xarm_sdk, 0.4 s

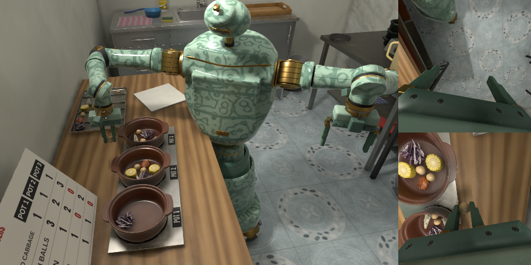R 426 -395 126, 8 1 -100, 51 -86 4, 23. L 400 421 254, 0 0 -100, 0 100 0, 110. Base. Camera 1152 184 794, -77 -23 -60, -28 96 -1
right.set_servo_cartesian([425.5, -394.6, 126.4, 177.9, -4.1, 31.0])
right.set_gripper_position(177)
left.set_servo_cartesian([399.5, 420.9, 253.9, 179.9, 0.0, -180.0])
left.set_gripper_position(850)
base.move(0.0, 0.0, 0.0)

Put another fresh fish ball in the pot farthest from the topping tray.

right.set_servo_cartesian([497.1, -328.2, 126.2, 177.0, -5.6, 32.2])
right.set_gripper_position(161)
left.set_servo_cartesian([399.7, 420.9, 253.2, 180.0, 0.0, -179.9])
base.move(-0.1, -0.1, 0.0)
